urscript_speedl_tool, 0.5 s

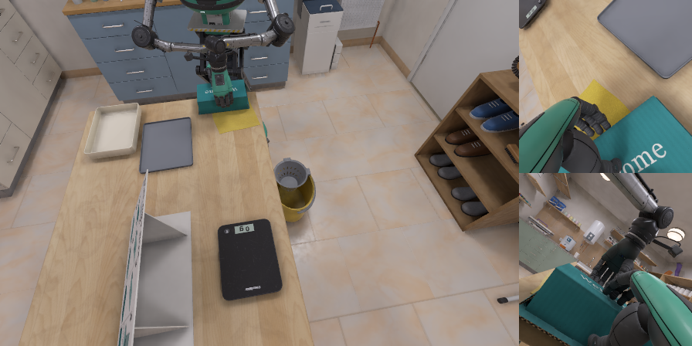R -181 727 945, 14 68 -72, 12 -73 -67, 63, tips 15 11 124, 21 89 125, 4 89 125, -12 86 122, -27 82 111. L -180 707 852, -5 91 42, -10 -42 90, 43, tips 14 -15 125, 21 -73 125, 4 -74 124, -13 -78 121, -28 -80 109. Base. Camera 1657, -2 83 55, 100 2 0

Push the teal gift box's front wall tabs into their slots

speedl(in_tool([0.000, -0.003, -0.003, 0.00, 0.00, 0.00]), a=5) # right
rq_move(96) # right
set_thumb([-0.001, -0.007, 0.001]) # right
set_index([0.000, 0.003, 0.000]) # right
set_middle([0.000, 0.000, 0.000]) # right
set_ring([0.000, 0.006, -0.002]) # right
set_little([0.001, -0.003, 0.001]) # right
speedl(in_tool([0.000, 0.000, 0.000, 0.00, 0.00, 0.00]), a=5) # left
rq_move(140) # left
set_thumb([0.002, -0.002, 0.000]) # left
set_index([0.002, -0.011, 0.003]) # left
set_middle([-0.001, -0.006, 0.002]) # left
set_ring([0.000, 0.000, 0.000]) # left
set_little([0.000, 0.000, 0.000]) # left
set_base([0.000, 0.000, 0.000])
